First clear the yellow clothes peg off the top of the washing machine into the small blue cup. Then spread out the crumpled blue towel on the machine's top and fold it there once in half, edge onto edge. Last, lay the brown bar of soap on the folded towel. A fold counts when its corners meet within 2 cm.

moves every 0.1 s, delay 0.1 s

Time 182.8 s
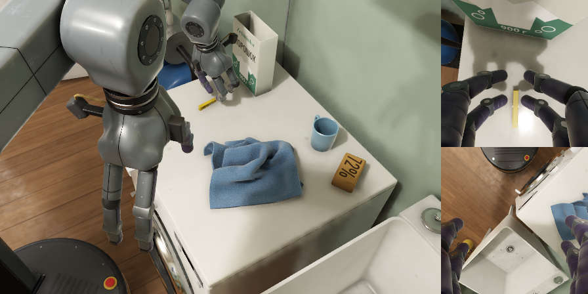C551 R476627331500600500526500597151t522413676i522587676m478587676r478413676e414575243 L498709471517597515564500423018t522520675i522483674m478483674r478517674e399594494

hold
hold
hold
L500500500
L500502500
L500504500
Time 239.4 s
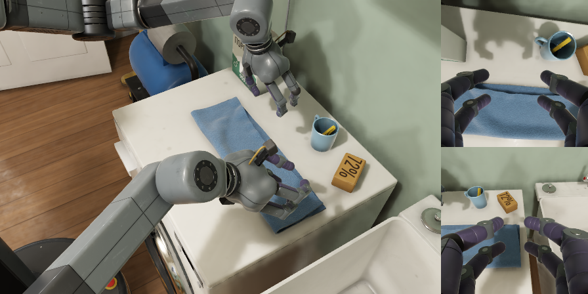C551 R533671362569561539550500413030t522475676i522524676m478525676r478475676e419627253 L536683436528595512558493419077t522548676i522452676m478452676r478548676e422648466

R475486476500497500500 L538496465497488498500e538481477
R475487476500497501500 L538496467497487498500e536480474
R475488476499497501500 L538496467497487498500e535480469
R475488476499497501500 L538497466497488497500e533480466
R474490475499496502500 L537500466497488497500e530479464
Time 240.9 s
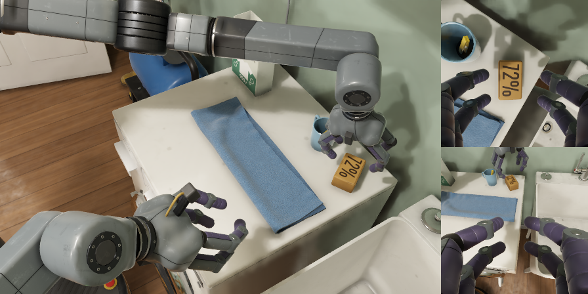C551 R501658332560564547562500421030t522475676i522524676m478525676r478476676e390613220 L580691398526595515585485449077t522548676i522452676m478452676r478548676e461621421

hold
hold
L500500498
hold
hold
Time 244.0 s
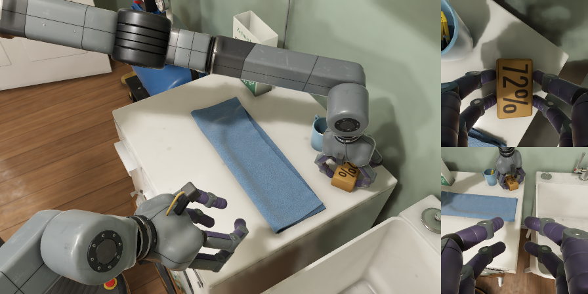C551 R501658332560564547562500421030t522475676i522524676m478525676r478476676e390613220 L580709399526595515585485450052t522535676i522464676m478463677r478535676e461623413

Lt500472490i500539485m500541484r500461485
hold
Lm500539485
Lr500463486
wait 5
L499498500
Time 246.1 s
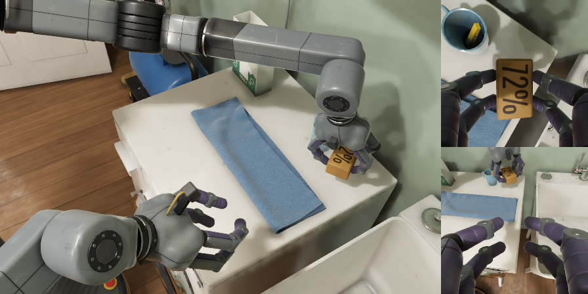C551 R501658332560564547562500421030t522475676i522524676m478525676r478476676e390612220 L571692397528595514584483448049t522534675i522466675m478465675r478533675e456628433

L455497515500512501500
L453500515500513501500
L453500515500512502500
L454499515500512502500e468498540
L455499515499512501500e467495538
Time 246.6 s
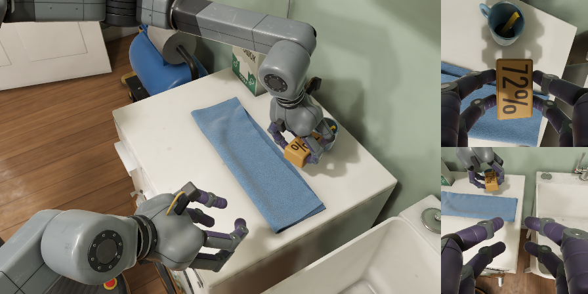C551 R501658333560564547562500421030t522475676i522524676m478525676r478476676e390613220 L547691405530595508570484431049t522534675i522466675m478465675r478533675e441629461

L455500516499512501500
L455501516500512502500
L461509513500511502500
L470520510500508501500
L483527506500504501500
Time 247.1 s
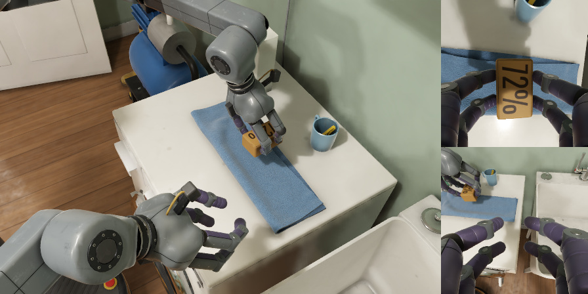C551 R501658333560564547562500421030t522475676i522524676m478525676r478476676e390613220 L523692412531595501553484417049t522534675i522466675m478465675r478533675e423622480

L494528502
L499523501
L500516500
L500508500
hold
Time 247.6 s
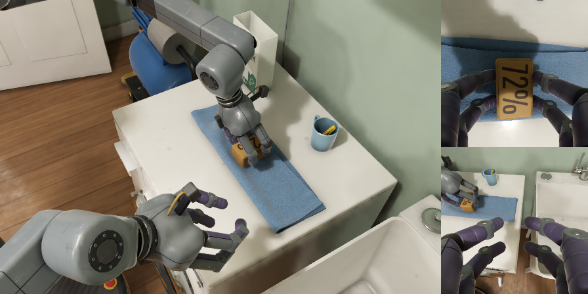C551 R501658333560564547562500421030t522475676i522524676m478525676r478476676e390613220 L519706413530595500550484415049t522534675i522466675m478465675r478533675e420623481

L499500501
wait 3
Lt500482495i500526492m500527492r500475492
Lt500496499i500506499m500507499r500494499
Lt500501500i500499500m500499500r500501500
Lt500502500i500498500m500498500r500502500
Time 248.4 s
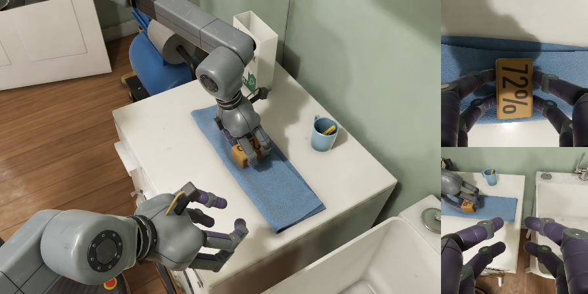C551 R501658333560564547562500421030t522475676i522524676m478525676r478476676e390613220 L519707413530595500550484415051t522535675i522464675m478464676r478534675e420623481

Lt500503500i500497500m500497500r500503500
Lt500505500i500496500m500496500r500506500
Lt500512500i500490500m500490500r500512500
Lt500510500r500510500
Lt500506501
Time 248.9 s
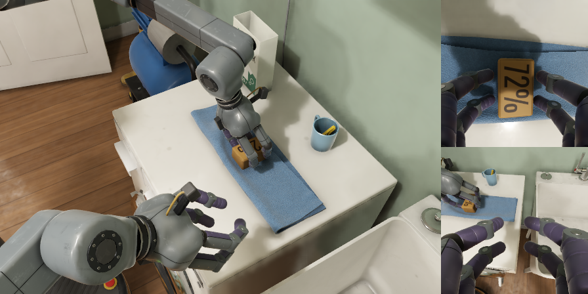C551 R501658332560564547562500421030t522475676i522524676m478525676r478476676e390613220 L519706413530595500550484415068t522544675i522457675m478457676r478543675e420623481

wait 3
Li500499501r500500501
hold
L500501499
hold
L500500500
hold
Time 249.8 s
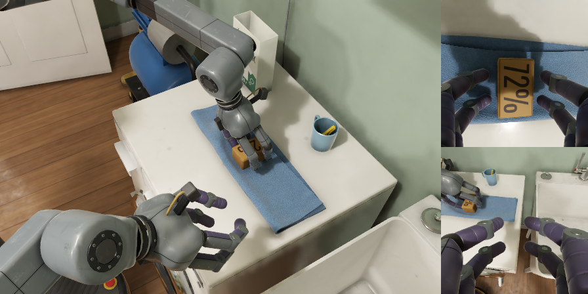C551 R501658332560564547562500421030t522475676i522524676m478525676r478476676e390613220 L519707413530595500550484415076t522548676i522452676m478453676r478547676e420623481

hold
L500486500
L500472500
L497461500
L492457498
L484459498
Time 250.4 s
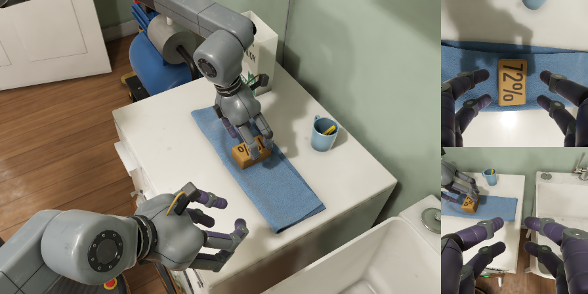C551 R501658332560564547562500421030t522475676i522524676m478525676r478476676e390613220 L518694413530595500550484415076t522547676i522452676m478453676r478547676e419619483

L475463497
L469468497
L467472497
L469477497
L473481497
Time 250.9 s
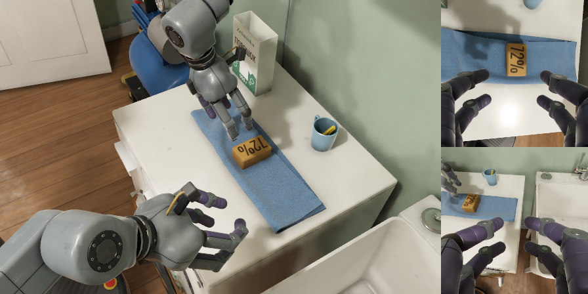C551 R501658333560564547562500421030t522475676i522524676m478525676r478476676e390613220 L503675412531595500550484415076t522547676i522452676m478453676r478547676e412606489

L479484498
L485488498
L492494499
L497498499
hold
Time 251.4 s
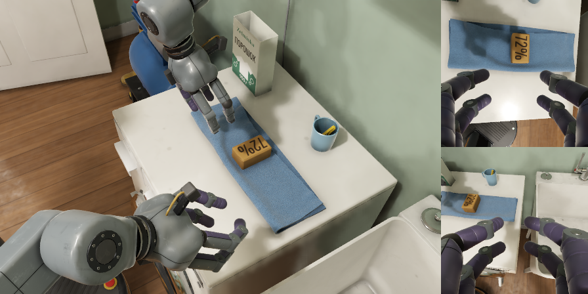C551 R501658332560564547562500421030t522475676i522524676m478525676r478476676e390613220 L494669411530595500550484415076t522547676i522452676m478453676r478547676e407597492

L500500500
hold
hold
hold
hold
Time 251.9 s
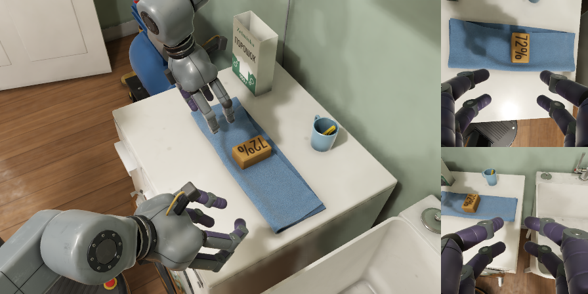C551 R501658332560564547562500421030t522475676i522524676m478525676r478476676e390613220 L494669411530595500550484415076t522547676i522452676m478453676r478547676e407597492

hold
hold
hold
hold
hold
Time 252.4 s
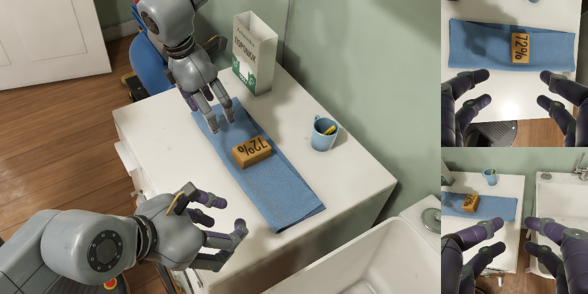C551 R501658332560564547562500421030t522475676i522524676m478525676r478476676e390613220 L494669411530595500550484415076t522547676i522452676m478453676r478547676e407597492

done
